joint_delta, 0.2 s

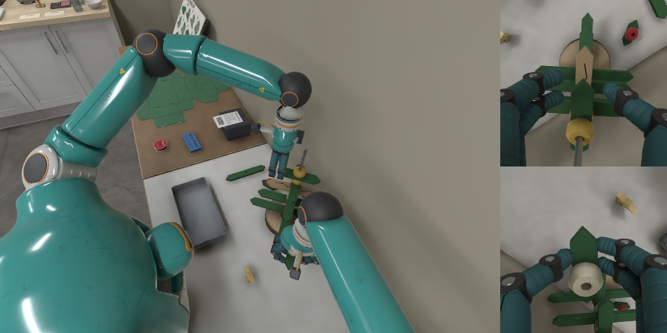R joints 102 63 -79 114 107 -83 -59, 392 -137 1038, -2 5 -100, -64 76 5, 20, tips 0 -18 145, 12 19 146, -12 19 146. L joints 126 42 -105 78 -51 81 91, 491 64 1114, -2 -2 -100, 76 64 -3, 39, tips 0 29 145, 12 -28 147, -12 -28 146. Torso joints 487. Base. Camera 181 -255 1646, 35 52 -78, 85 -53 2

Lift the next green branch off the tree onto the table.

R460512483528459533502485t500519492i500484494m500485494 L497498499498500500498501t500500500i500500500m500500500 B500500500
